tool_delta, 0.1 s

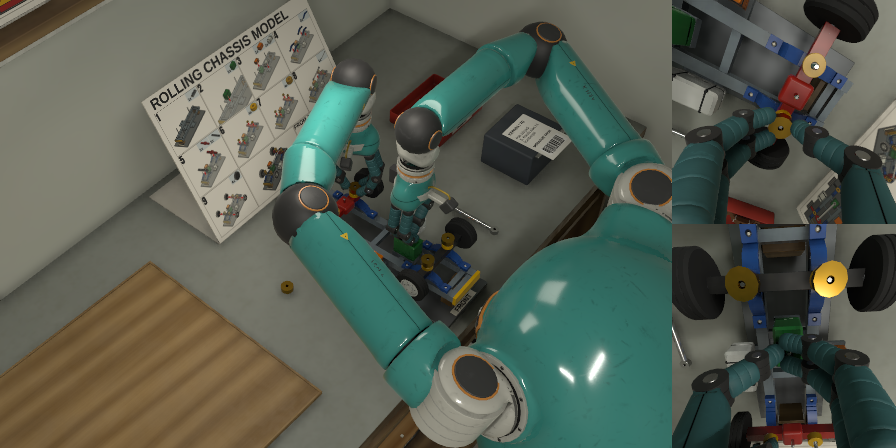R 114 1208 1074, 0 100 0, -62 0 -78, 0, tips 0 -9 143, 12 4 143, -12 4 143. L 17 1198 1183, 0 100 0, -97 0 23, 12, tips 0 15 145, 12 -15 146, -12 -15 146. Base. Camera 1315, -1 74 67, 100 1 0

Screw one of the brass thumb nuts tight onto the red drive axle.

R500502507499500500500t500505498i500502501m500501501 L499501500500500545488t500485493i500510496m500512495 B500500500
